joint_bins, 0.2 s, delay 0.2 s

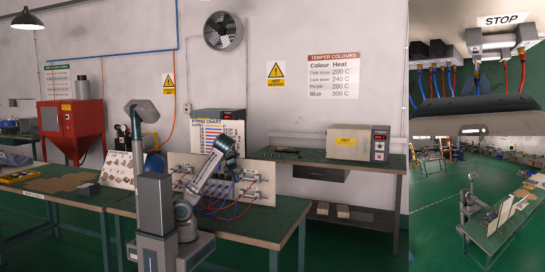R joints -119 -34 -106 109 -56 40 39, 615 -45 1002, 49 0 -87, 0 -100 0, 14. Torso joints 454. Base. Camera -1289 -938 1625, 85 50 -16, 50 -86 -3

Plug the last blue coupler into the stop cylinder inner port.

128 128 128 128 128 128 128 1 128 128 128 128
